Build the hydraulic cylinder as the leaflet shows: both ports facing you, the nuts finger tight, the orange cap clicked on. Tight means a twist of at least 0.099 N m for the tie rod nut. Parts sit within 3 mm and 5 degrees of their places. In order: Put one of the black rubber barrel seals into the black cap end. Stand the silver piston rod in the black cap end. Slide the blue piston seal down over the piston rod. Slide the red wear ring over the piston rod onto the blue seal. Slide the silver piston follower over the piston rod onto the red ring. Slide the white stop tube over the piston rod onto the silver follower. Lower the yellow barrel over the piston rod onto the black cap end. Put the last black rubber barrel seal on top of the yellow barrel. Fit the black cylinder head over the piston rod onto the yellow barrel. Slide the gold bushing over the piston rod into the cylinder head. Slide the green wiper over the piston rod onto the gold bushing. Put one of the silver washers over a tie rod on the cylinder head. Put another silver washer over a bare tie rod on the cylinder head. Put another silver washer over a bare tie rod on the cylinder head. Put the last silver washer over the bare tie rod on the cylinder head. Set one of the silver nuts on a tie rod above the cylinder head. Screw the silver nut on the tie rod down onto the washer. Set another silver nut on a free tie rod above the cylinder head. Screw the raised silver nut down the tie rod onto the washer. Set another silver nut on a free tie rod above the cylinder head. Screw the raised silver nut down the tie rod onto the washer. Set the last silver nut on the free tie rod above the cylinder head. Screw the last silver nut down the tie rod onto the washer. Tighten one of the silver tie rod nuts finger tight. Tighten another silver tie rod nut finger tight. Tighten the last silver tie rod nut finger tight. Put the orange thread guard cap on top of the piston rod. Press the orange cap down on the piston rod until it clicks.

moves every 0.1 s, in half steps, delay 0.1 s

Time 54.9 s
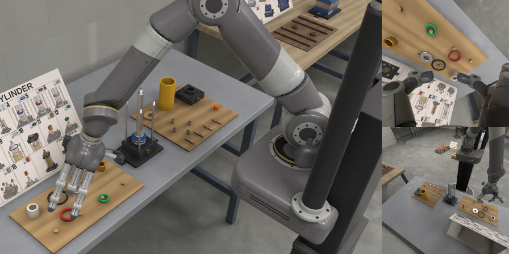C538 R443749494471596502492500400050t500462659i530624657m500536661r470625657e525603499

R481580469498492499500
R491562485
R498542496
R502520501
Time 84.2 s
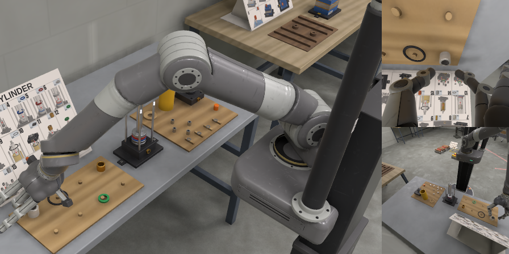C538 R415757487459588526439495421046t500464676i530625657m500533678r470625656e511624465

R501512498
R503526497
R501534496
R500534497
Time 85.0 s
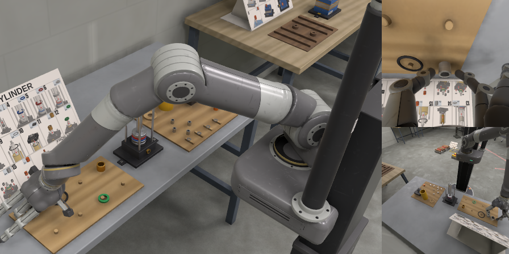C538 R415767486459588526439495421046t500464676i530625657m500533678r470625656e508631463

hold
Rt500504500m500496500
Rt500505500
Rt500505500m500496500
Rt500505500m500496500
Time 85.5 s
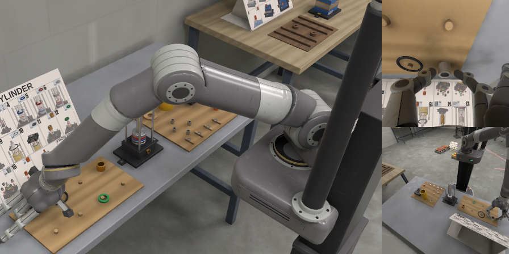C538 R415767486459588526439495421039t500467676i530625657m500530678r470625656e508631463

Rt500505500m500496500
Rt500505500m500496500
Rt500505500m500496500
Rt500505500m500496500
Rt500502499i500499501m500496499r500499501
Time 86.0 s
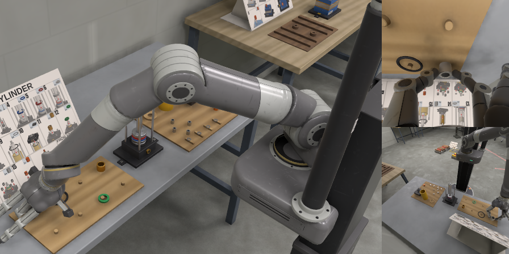C538 R415767486459588526439495421029t500473676i530625657m500526678r470625656e508631463

Rt500505498i500494505m500491497r500495505
Rt500508497i500493506m500485495r500493506
Rt500509497i500492506r500493506
Rt500510497i500492506m500485495r500492506
Ri500492506r500492506
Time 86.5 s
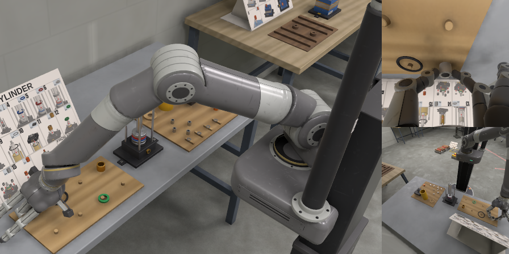C538 R415767486459588526439495421026t500474676i530618663m500524678r470619662e508631463

Ri500492505r500492506
Ri500492505r500492505
Ri500492505r500492505
R502496501i500492505r500493504
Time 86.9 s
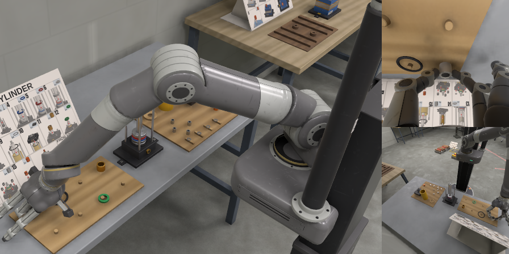C538 R415767486459588526439495421026t500474676i530608669m500524678r470609669e508631463

R502482501i500492504r500493504
R505466504
R522458523i500495502r500496502
R539452544
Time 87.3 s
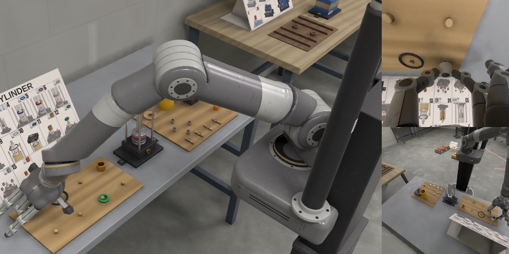C538 R415763486459588526439495421026t500474676i530598675m500524678r470601674e509628464

R549448557
R552446563i500498501r500497501
R555446565
R558448565
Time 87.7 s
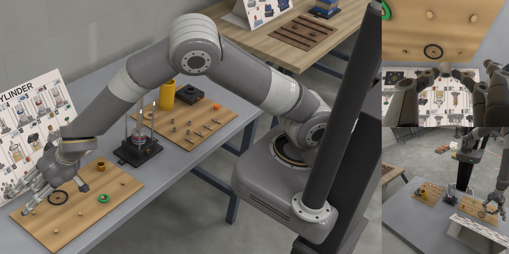C538 R425752498459587526440495420026t500474676i530596676m500524678r470598675e516614470

R557448564r500498501
R555446562
R555446562
R554446564
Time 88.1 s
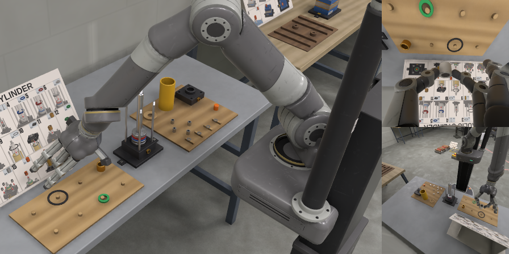C538 R438739512459587525440495420026t500474676i530595676m500524678r470595676e526601479

R555446565
R557446564
R557444564
R557446564
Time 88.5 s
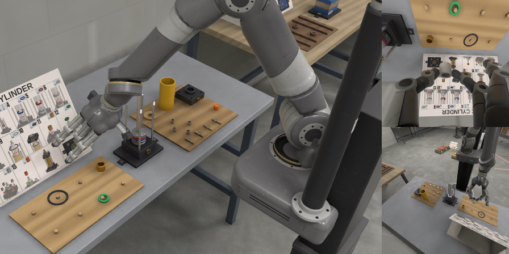C538 R451727527459587526440495420026t500474676i530595676m500524678r470595677e540590490

R557446566
R557446566
R555448562
R555450562
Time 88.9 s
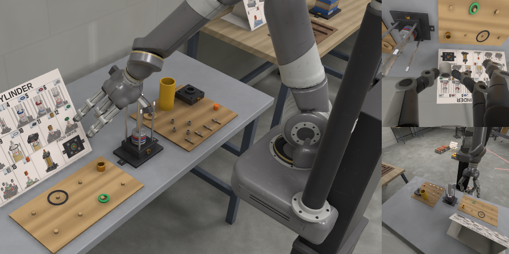C538 R463715541459587526440495420026t500474676i530595676m500524678r470595677e556583500

R554448564
R557450564
R557462564
R553476561
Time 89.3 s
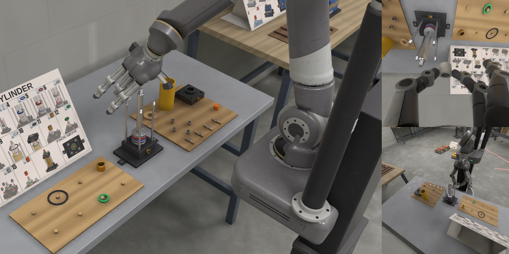C538 R476703555459588526439495421026t500474676i530595676m500524678r470595677e571578503

R534502543
R516522521
R505522507
R502510501
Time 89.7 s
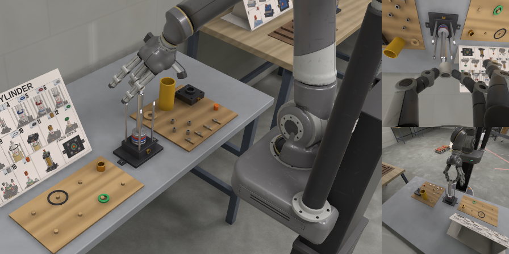C538 R484703565459588525440495421026t500474676i530595676m500524678r470595677e575578505

R503504500
hold
R500500500
hold
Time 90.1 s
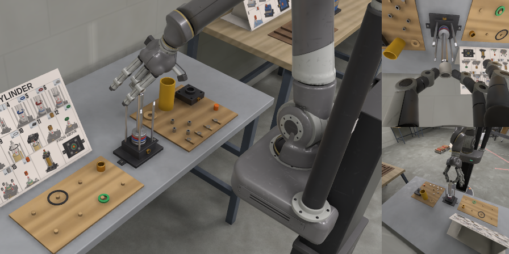C538 R485705565459588526439495421026t500474676i530595676m500524678r470595677e574578506

hold
hold
R502506501
R503514503
R502516504
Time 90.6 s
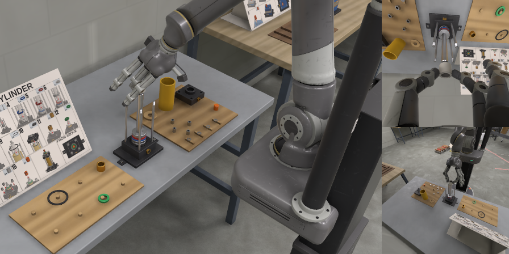C538 R485705565459588526439495421026t500474676i530595676m500524678r470595677e574578506

R500514503502500501500
R500514500
R501514498
R500518500
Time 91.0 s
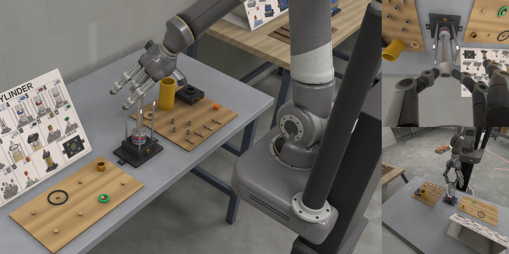C538 R485709565459587526439495421026t500474676i530595676m500524678r470595677e572579508

R500524500
R500536500
R500546500502500501500
R500550500502500504500
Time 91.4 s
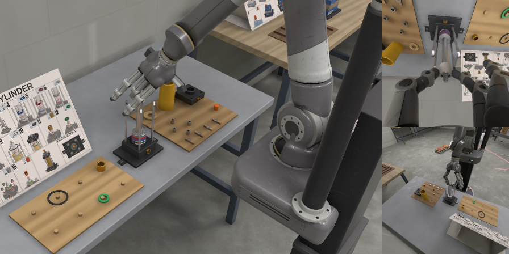C538 R485716565459587526439495421026t500475676i530595676m500524678r470595677e569580511

R500552500502500504500
R502552501505500504500
R501552498505500504500
R501552498503500505500
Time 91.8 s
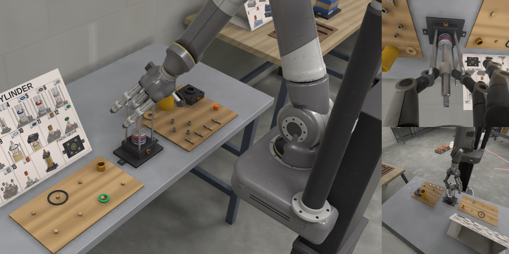C538 R485727565456586528440495420026t500475676i530595676m500524678r470595677e561584515

R502552501505500507500e462526528
R502550501508500509500
R502546501510500513500
R501542498510500513500
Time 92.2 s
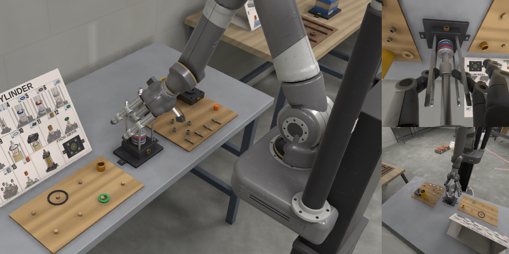C538 R485739565451581532440495420026t500475676i530595676m500524678r470595677e552590521

R503536500511500512500
R501526498
R500516500
R500508500
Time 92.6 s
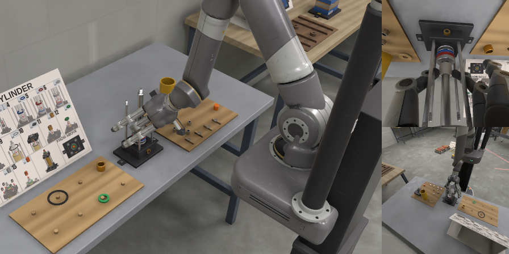C538 R485746565446576537440496420026t500475676i530595676m500524678r470595677e544596525

R500504500
R500504500
hold
hold
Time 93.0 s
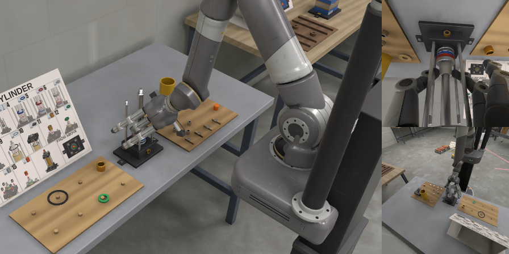C538 R485746565446576537440496420026t500475676i530595676m500524678r470595677e543597526

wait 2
Rt500505499m500493498
Rt500499500m500499500
Rt500498500m500501500
Rt500497500m500502500
Rt500497500m500504500
Rt500494500i500509496m500506500r500507497
Ri500519490m500504500r500521487
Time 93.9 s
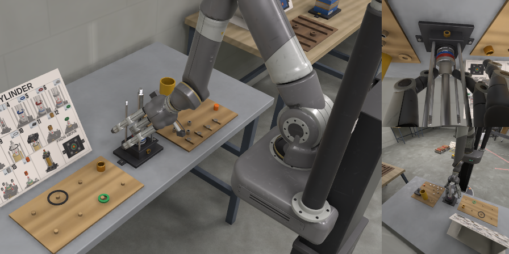C538 R485746565446576537440496420032t500472676i530595676m500527678r470595677e543597526

Ri500519489r500521487
Ri500515490m500501500r500517488
Ri500511492r500514490
Ri500509492
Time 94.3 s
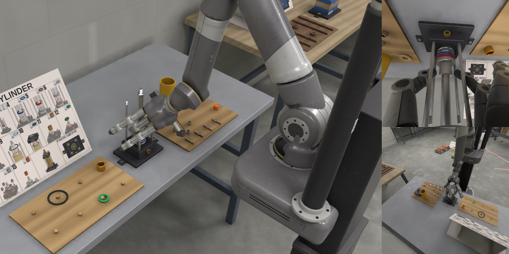C538 R485747565446576537440496420041t500467676i530615665m500531678r470616664e543597526

Rr500505496
Ri500505496
hold
hold
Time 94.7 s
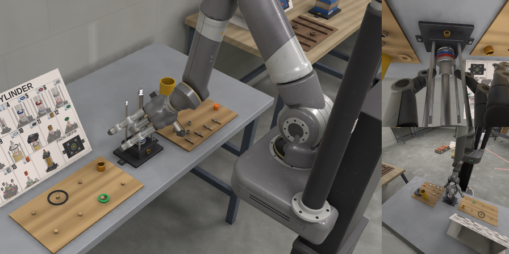C538 R485747565446576536440496420041t500467676i530620661m500531678r470625657e543597526

R499478502497502495500i500504496
R499454502493504487500
R499434502491504480500
R497424500489504476500t500499500i500504496m500501500
